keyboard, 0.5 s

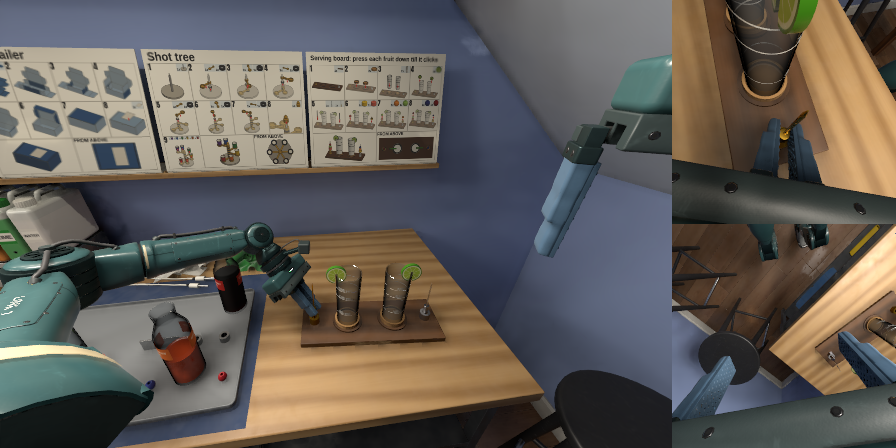R 225 105 143, 0 100 0, -90 0 44, 110. L -53 452 418, 60 76 -26, -39 -1 -92, 10. Base. Head 26 29. Camera 511, 0 48 88, 100 0 0

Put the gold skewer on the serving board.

L> f6 z15
